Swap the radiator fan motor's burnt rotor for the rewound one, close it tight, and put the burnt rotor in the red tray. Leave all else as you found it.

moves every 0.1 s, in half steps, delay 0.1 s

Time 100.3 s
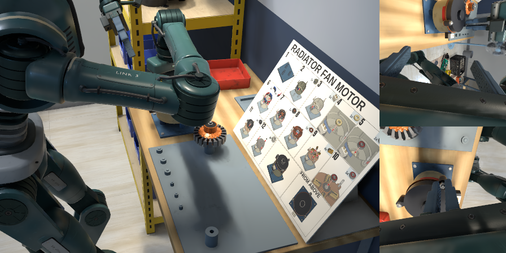C534 R488648495498600500419498441010e503601422 L456634546541559430495425434110e361595603

R498500501500476500500
R498500501500486500500
hold
hold
R500500500501498502500
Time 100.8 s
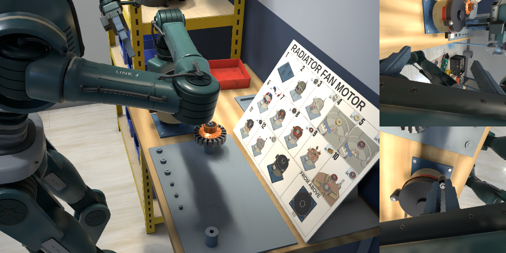C534 R488648495499600499429498430010e503600422 L456634546541559430495425434110e361595603

R500500500501472502500
R498500501500444500500
R498500501502428499500
R498500501503424500500
R500500500501426502500
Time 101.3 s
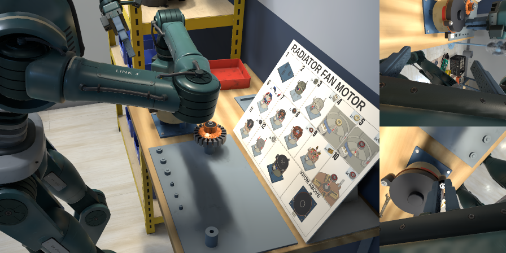C534 R488648495499600500463499407010e503600422 L456634546541559430495425434110e361595603

R500500500501426502500
R500500500500426500500
R500500500500426500500
R500500500500424500500
R500500500501424502500
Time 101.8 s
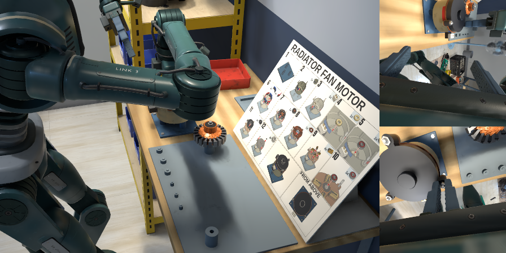C534 R488648495499600499531500405010e504598422 L456634546541559430495425434110e361595603

R500500500501426502500
R500500500501426502500
R500500500502426499500
R500500500502426499500
R500500500500428500500
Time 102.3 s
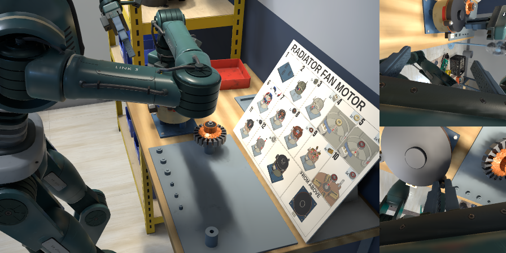C534 R488648495499600500585501447010e504597422 L456634546541559430495425434110e361595603

R500500500500454500500
R500500500500482500500
hold
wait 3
R500498500
hold
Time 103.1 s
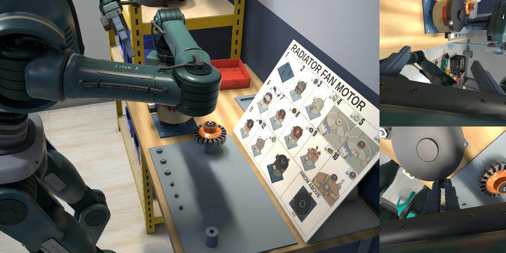C534 R488648495499600499596501473010e504596422 L456634546541559430495425434110e361595603

R500496500
R500500500
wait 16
R500500500500500500507
hold
hold
hold
hold
hold
hold
hold
hold
hold
hold
hold
hold
hold
R500500500500512500500
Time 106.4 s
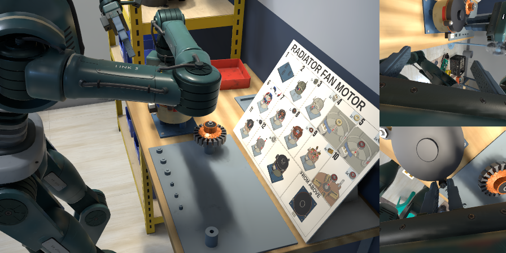C534 R488648495499600499596501473017e504596422 L456634546541559430495425434110e361595603

R500500500500536500500
R500500500500554500500
R499500498500562500500
R499500498497562500500
R500500500497562500500
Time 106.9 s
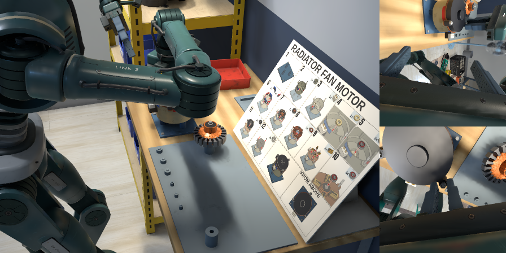C534 R488648495499600500581501441017e504597422 L456634546541559430495425434110e361595603

R500500500500562500500
R502500499500562500500
R502500499500562500500
R500500500500562500500
R500500500499562498500
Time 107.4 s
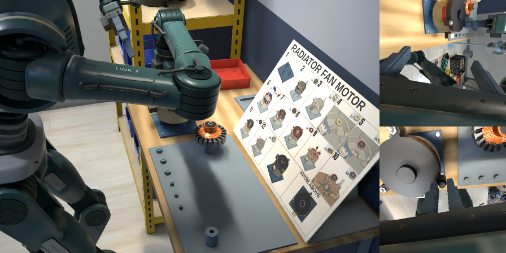C534 R488648495498600499535500406017e504598422 L456634546541559430495425434110e361595603

R500500500497562500500
R498500501498560501500
R498500501500562500500
R500500500499562498500
R500500500499562498500
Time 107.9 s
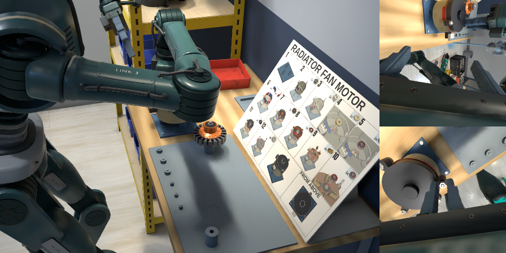C534 R488648495498600499478499402017e503599422 L456634546541559430495425434110e361595603

R500500500500562500500
R500500500500562500500
R502500499500562500500
R500500500500562500500
R500500500498562501500
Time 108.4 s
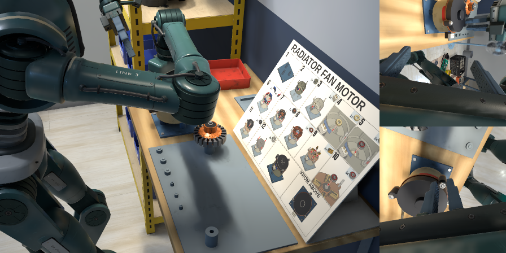C534 R488648495498600500428498430017e503600422 L456634546541559430495425434110e361595603

R500500500498562501500
R500500500499562498500
R500500500499562498500
R498500501500562500500
R501500502500562500500
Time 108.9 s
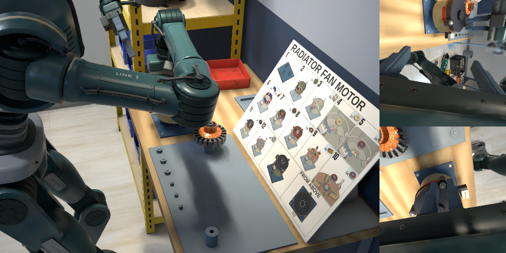C534 R488648495498600500402498481017e503602422 L456634546541559430495425434110e361595603

R500500500499562498500
R500500500497550500500
R500500500500526500500
hold
R500500500
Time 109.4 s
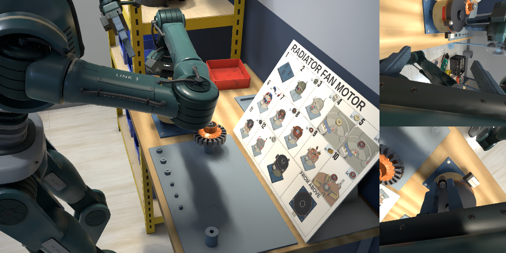C534 R488648495498600500404498527017e503603422 L456634546541559430495425434110e361595603

hold
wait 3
R500500500500500500495
hold
hold
R500500500500500500497
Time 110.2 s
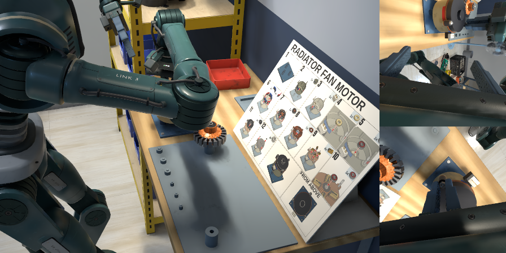C534 R488648495498600500404498527012e503603422 L456634546541559430495425434110e361595603

hold
R500500500500500500497
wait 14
R500500500500486500500
R500500500500454500500
R500500500500428500500
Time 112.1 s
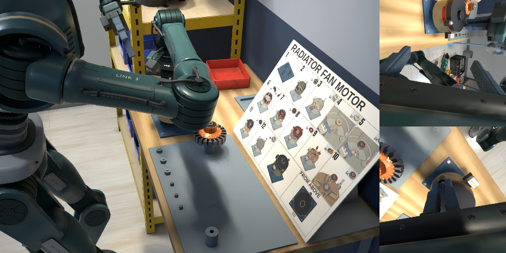C534 R488648495499600500402499519010e503603422 L456634546541559430495425434110e361595603

R500500500501420502500
R500500500501420502500
R500500500500420500500
R500500500500420500500
R500500500501420502500
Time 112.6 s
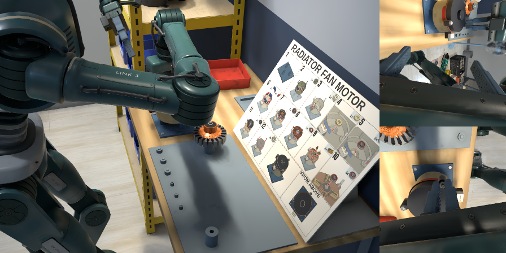C534 R488648495498600499415498447010e503601422 L456634546541559430495425434110e361595603

R500500500503420500500
R500500500503420500500
R500500500500422500500
R500500500500420500500
R500500500501420502500
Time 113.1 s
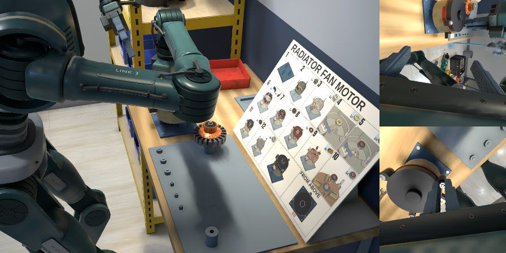C534 R488648495498600499473499404010e503599422 L456634546541559430495425434110e361595603

R500500500501420502500
R500500500502420499500
R500500500502418499500
R500500500501420502500
R500500500501422502500
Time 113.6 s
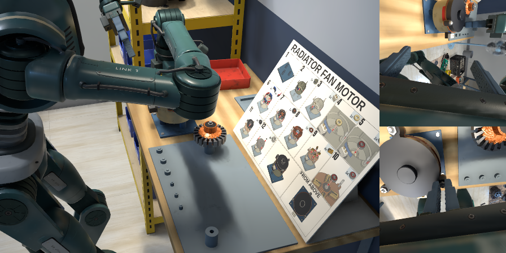C534 R488648495499600499546500411010e504598422 L456634546541559430495425434110e361595603

R500500500500420500500
R500500500502418499500
R500500500501418502500
R500500500501434502500
R500500500500466500500
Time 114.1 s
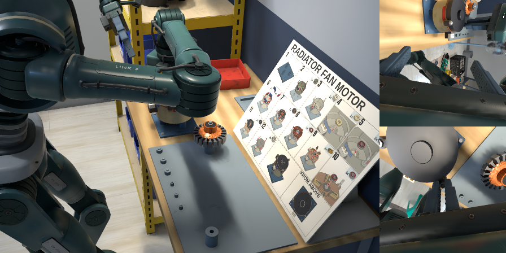C534 R488648495498600499594501465010e504596422 L456634546541559430495425434110e361595603

hold
hold
R500500500500500500500
hold
R500498500
R500496500
hold
R500500500
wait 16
R500500500500500500507
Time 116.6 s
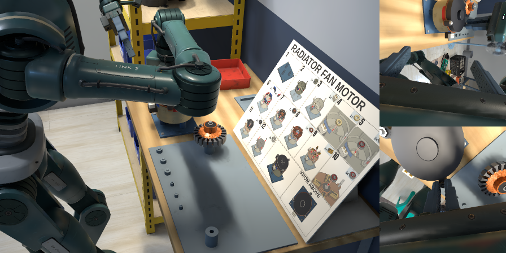C534 R488648495499600499596501473010e504596422 L456634546541559430495425434110e361595603

hold
hold
hold
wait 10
R500500500500514500500
R500500500500538500500
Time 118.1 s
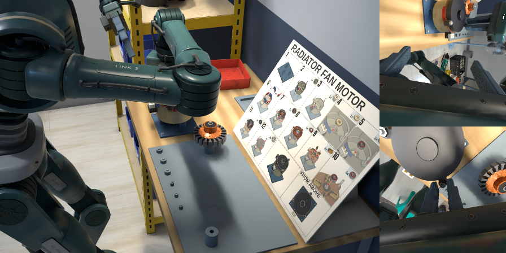C534 R488648495499600499596501472017e504596422 L456634546541559430495425434110e361595603

R500500500500556500500
R500500500500562500500
R500500500497562500500
R500500500497562500500
R500500500500562500500
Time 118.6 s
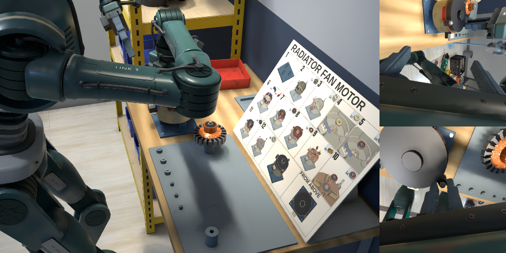C534 R488648495499600499569500428017e504597422 L456634546541559430495425434110e361595603

R500500500500562500500
R500500500500562500500
R500500500500562500500
R500500500500562500500
R500500500497562500500
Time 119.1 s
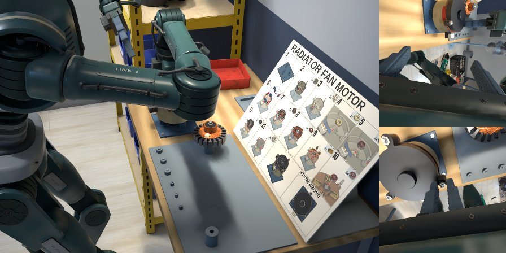C534 R488648495498600500518500402017e504598422 L456634546541559430495425434110e361595603

R500500500497562500500
R500500500500562500500
R500500500500562500500
R500500500499562498500
R500500500499562498500
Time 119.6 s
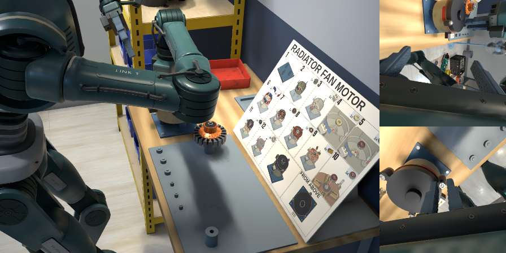C534 R488648495498600499461499408017e503599422 L456634546541559430495425434110e361595603

R500500500500562500500
R500500500500562500500
R498500501498562501500
R498500501498562501500
R500500500500562500500
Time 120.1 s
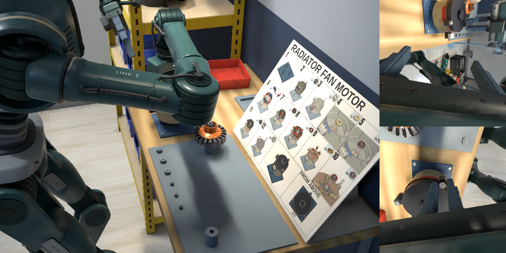C534 R488648495498600500417498444017e503601422 L456634546541559430495425434110e361595603

R500500500499562498500
R500500500499562498500
R500500500499562498500
R500500500500562500500
R500500500500562500500
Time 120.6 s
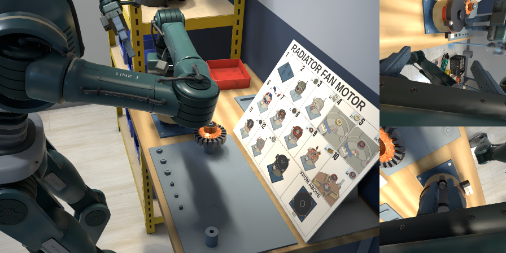C534 R488648495499600500400499499017e503602422 L456634546541559430495425434110e361595603

R500500500498548501500
R500500500500524500500
R500500500500506500500
hold
hold
hold
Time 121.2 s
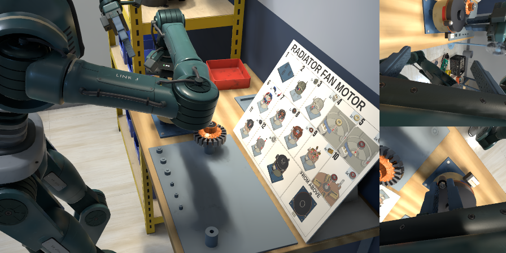C534 R488648495498600500404498527017e503603422 L456634546541559430495425434110e361595603

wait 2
R501500502500500500495
hold
R500500500500500500497
R500500500500500500497
R500500500500500500497
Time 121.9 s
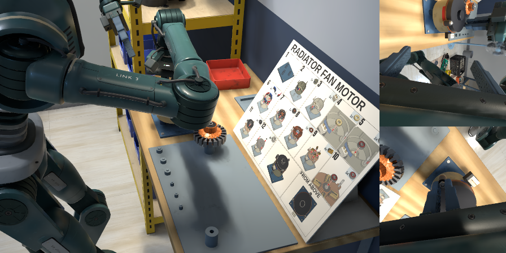C534 R488648496498600500404498527010e503603422 L456634546541559430495425434110e361595603

hold
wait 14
R499500498500482500500
R499500498500450500500
R499500498500428500500
R500500500501420502500
